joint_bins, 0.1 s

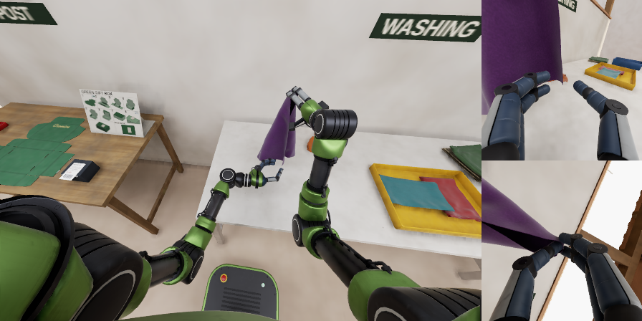R joints -7 28 129 -2 -97 -40, 675 -96 541, 86 50 4, -31 48 82, 0, tips 0 -6 146, 12 4 147, -12 3 147. L joints -14 6 89 89 -74 5, 587 -93 224, 67 -74 0, -74 -67 0, 35, tips 0 27 145, 12 -26 146, -12 -25 147. Torso joints 642. Base. Head 8 52. Camera 109 10 861, 61 9 -79, 14 -99 0

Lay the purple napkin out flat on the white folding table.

128 128 128 128 128 128 1 128 128 128 128 128 128 128 128 128 125 128 128 127 135 128 70 128 128 128 128 128 128 128 128 128 128 128 128 128 128 128
